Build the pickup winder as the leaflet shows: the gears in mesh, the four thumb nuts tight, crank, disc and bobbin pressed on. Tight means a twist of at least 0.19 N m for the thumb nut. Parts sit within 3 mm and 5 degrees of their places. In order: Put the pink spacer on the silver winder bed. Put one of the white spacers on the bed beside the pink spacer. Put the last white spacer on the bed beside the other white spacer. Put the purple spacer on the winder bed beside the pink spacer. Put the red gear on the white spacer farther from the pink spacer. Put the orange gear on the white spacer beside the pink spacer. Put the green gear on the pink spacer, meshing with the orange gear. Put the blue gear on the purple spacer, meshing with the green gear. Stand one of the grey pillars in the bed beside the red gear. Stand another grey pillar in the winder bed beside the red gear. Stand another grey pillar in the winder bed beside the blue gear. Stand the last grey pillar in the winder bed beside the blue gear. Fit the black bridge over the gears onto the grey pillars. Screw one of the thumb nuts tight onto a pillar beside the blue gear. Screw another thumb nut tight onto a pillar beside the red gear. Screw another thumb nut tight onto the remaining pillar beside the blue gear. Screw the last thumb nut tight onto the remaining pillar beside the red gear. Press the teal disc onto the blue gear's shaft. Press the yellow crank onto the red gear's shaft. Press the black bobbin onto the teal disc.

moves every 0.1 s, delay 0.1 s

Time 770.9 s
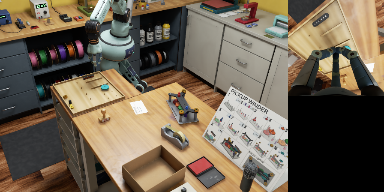C534 R427719664499600498589500454000t500492647i505503648m494503647e453627743

B498494500
B495488500
B491482500
B488477500
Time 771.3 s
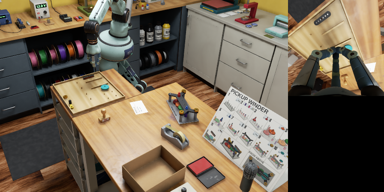C534 R423719661499600498589500454000t500492647i505503648m494503647e448627740

B487473500
B485469500
B484466500
B484465500
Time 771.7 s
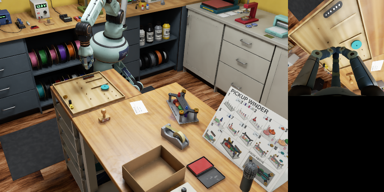C534 R413719653499600498589500454000t500492647i505503648m494503647e440627734

B484465500
R501500500 B484466500
B484467500
B485470500
